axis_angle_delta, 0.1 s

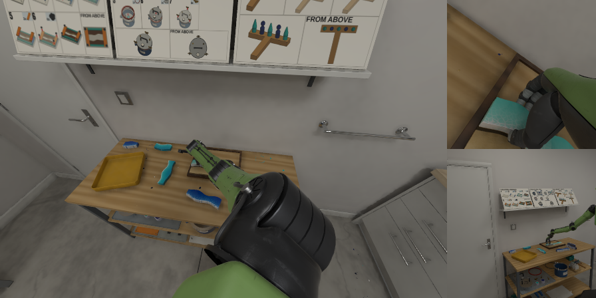R 553 -499 890, -4 13 -99, 40 -91 -14, 37, tips 15 20 124, 23 73 125, 7 72 125, -10 43 56. Base. Head -57 46. Camera 94 -68 1638, 38 -59 -72, -84 -54 0

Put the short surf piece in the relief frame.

position: -0.2 -0.1 0.1; rotation: -0.89 -0.46 -0.06 0.2; gripper: 2.2; thumb: 0.4 3.5 -1.2; index: -0.2 -2.0 -0.5; middle: -0.1 -1.8 -0.7; ring: 0.0 0.0 0.0
base: 0.0 0.0 0.0
